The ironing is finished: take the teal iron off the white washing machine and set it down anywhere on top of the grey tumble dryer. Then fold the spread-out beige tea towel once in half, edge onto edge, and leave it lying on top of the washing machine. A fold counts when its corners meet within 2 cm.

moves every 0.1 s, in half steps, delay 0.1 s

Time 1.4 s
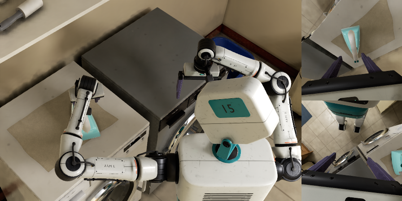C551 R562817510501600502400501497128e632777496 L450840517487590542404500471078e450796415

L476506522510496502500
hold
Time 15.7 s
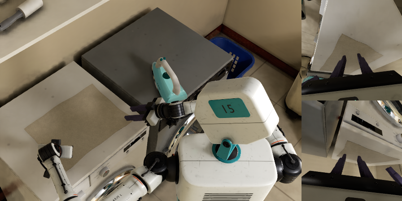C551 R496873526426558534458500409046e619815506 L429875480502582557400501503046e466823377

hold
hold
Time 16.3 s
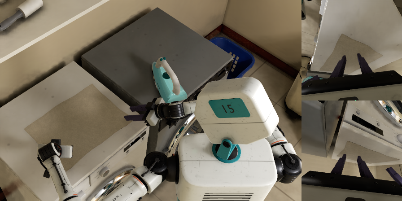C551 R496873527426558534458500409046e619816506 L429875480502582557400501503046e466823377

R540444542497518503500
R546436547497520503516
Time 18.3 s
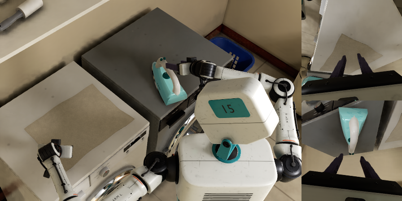C551 R547842577459560569410483460070e647800508 L429875480502582557400501503046e466823377

R490524510
R481546518500498500500
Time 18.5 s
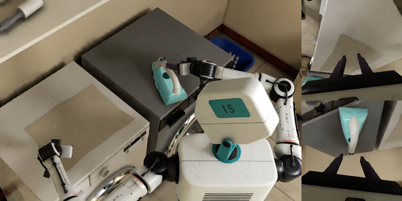C551 R547842577458560569410483460070e647801508 L429875480502582557400501503046e466823377

R476558525
R476558527
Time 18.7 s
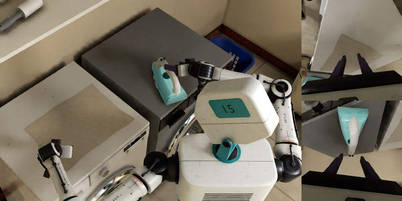C551 R545847579458560568410483460070e644803508 L429875480502582557400501503046e466823377

R476550530
R477542535
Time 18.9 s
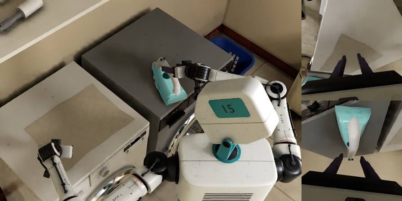C551 R542853582458560568410483459070e641807509 L429875480502582557400501503046e466823377

R478534533
R481526528
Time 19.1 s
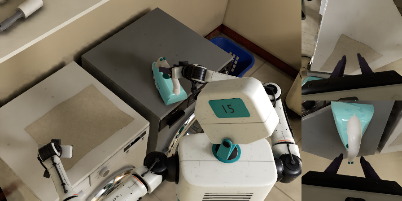C551 R539858586458560568410483459070e636811510 L429875480502582557400501503046e466823377

R490514516
hold
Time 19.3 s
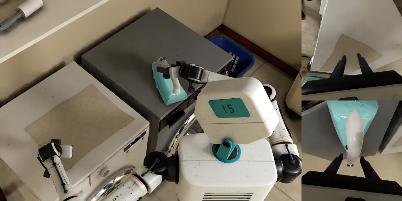C551 R537861589458560568410483459070e632813509 L429875480502582557400501503046e466823377

hold
R500498500500500500460
R501500502500500500460
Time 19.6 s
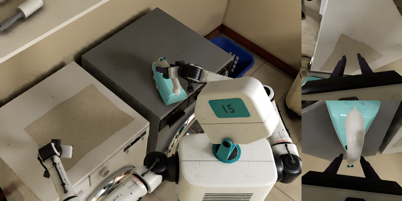C551 R537861590458560568410483459070e632814509 L429875480502582557400501503046e466823377

R500500500500500500460
hold
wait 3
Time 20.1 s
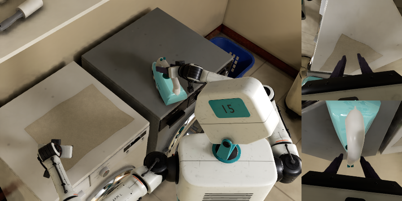C551 R537861590458560568410483459070e632814509 L429875480502582557400501503046e466823377

hold
R500500500500500500460
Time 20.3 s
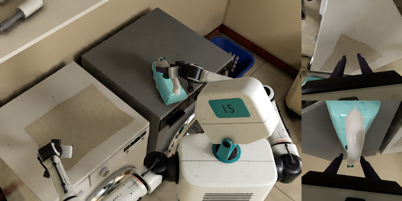C551 R537861590458560568410483459062e632814509 L429875480502582557400501503046e466823377

R500500500500500500460
hold
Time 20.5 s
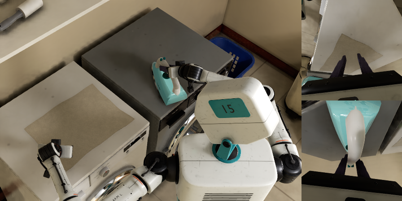C551 R537861590458560568410483460030e632814509 L429875480502582557400501503046e466823377

L500500500
hold
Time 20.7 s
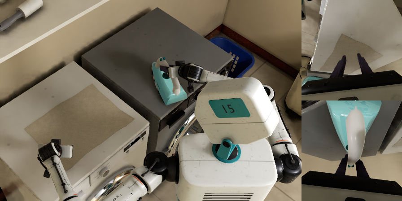C551 R537861590458560568410483460029e632814509 L429875480502582557400501503046e466823377

hold
R480480498501494502500
R459466500500488500500
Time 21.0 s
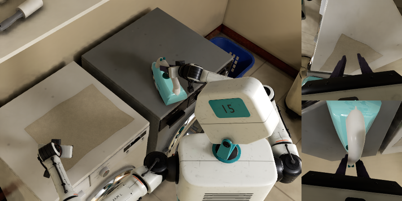C551 R537861590458560568410483460029e632814509 L429875480502582557400501503046e466823377

R440462502501480502500
R436468501504478502500
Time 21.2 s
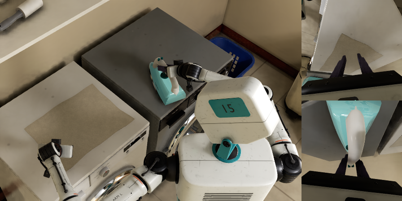C551 R533860590455561565412483455029e628814509 L429875480502583556400501503046e466823377

R443490497504480502500
R453498499503484500500
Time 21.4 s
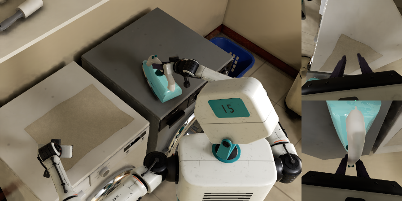C551 R526858590449560562416483448029e623815508 L429875480502582557400501503046e466823377

R474508500
R487508500501498502500
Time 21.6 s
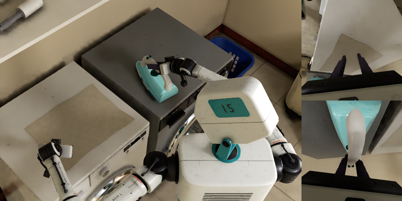C551 R520859590445560558420483442029e618818506 L429875480502582556400501503046e466823377

R496508498
R500504497
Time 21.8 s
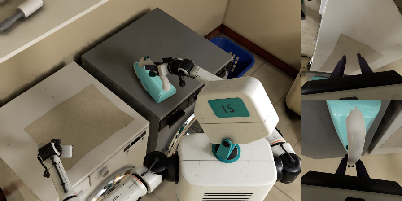C551 R519861590444559558421483441029e616820506 L429875480502582556400501503046e466823377

hold
R502500499
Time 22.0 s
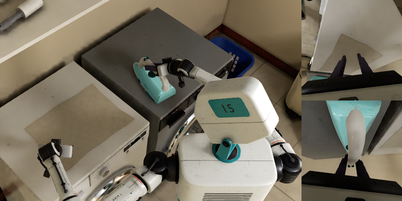C551 R518861590444559558421483441029e615820505 L429875480502582557400501503046e466823377

hold
hold
R501502502500500500540
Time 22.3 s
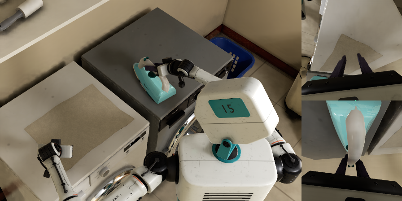C551 R519861590444559558421483441029e615820505 L429875480502582557400501503046e466823377

R501500502
R501498502
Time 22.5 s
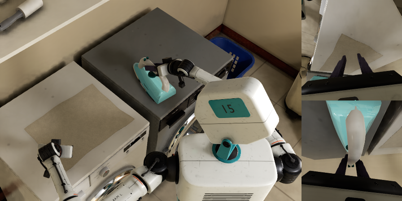C551 R519861590444559558421483441030e615820505 L429875480502582557400501503046e466823377

R502496499
R510486490
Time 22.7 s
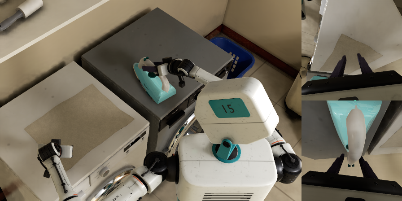C551 R519861590444559558421483441069e615820505 L429875480502582557400501503046e466823377

R522476480
R533462471
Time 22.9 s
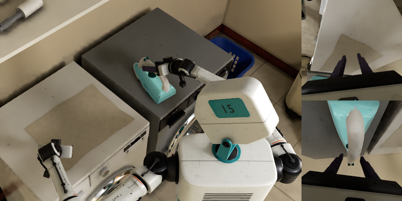C551 R520859589444559558421483441069e617819506 L429875480502582557400501503046e466823377

R535450464
R528432459500498500500
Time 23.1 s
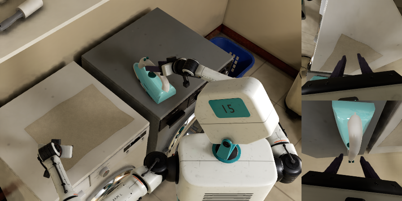C551 R524854585444559558421483441069e624815508 L429875480502582557400501503046e466823377

R515426452502494499490
R483448431503486497500
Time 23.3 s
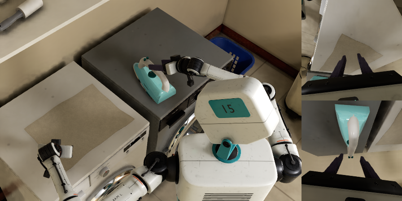C551 R527846581444559558421484441069e631810509 L429875480502582557400501503046e466823377

R457480419505480496500
R465498444503486497500
